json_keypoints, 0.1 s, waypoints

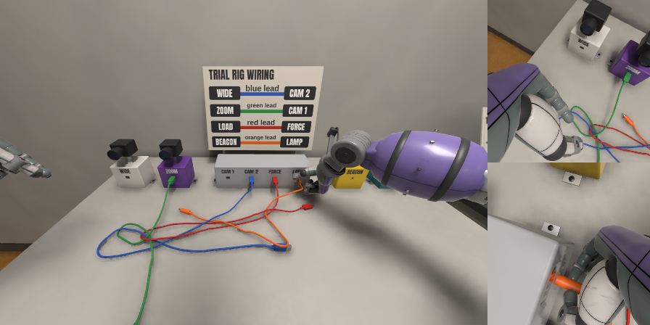R 640 -171 41, 41 73 -55, 10 -64 -76, 4, tips 16 34 105, 18 60 108, 7 45 63, -10 43 56. L 417 338 242, 5 -66 -75, -61 -62 50, 10, tips 15 -29 124, 15 -65 126, 6 -43 74, -10 -40 66. Base. Camera 203 1 390, 85 1 -52, 1 -100 0
{"right": {"points": [591.0, -258.1, 107.5, 638.7, -163.5, 49.9, 641.2, -178.7, 31.9], "thumb": [15.7, 33.9, 104.9], "index": [18.0, 59.9, 108.2], "middle": [6.6, 45.3, 63.0], "ring": [-10.4, 43.5, 55.7]}, "left": {"points": [410.7, 417.2, 331.6, 407.7, 328.6, 249.3, 425.9, 347.1, 234.3], "thumb": [14.7, -29.2, 124.5], "index": [15.3, -65.1, 125.5], "middle": [6.2, -43.2, 73.9], "ring": [-10.0, -40.2, 65.8]}, "base": [0.0, 0.0, 0.000]}

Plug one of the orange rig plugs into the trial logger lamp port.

{"right": {"points": [587.1, -263.0, 112.7, 634.3, -165.8, 58.1, 637.5, -186.0, 34.1], "thumb": [15.6, 27.8, 105.5], "index": [17.0, 65.8, 107.3], "middle": [6.6, 44.3, 66.5], "ring": [-10.4, 42.5, 59.2]}, "left": {"points": [411.2, 417.7, 330.9, 407.3, 328.5, 249.3, 425.8, 347.2, 233.7], "thumb": [14.6, -29.5, 124.1], "index": [15.2, -64.8, 125.5], "middle": [6.1, -43.3, 73.6], "ring": [-10.0, -40.1, 65.6]}, "base": [-0.5, -0.4, 0.000]}
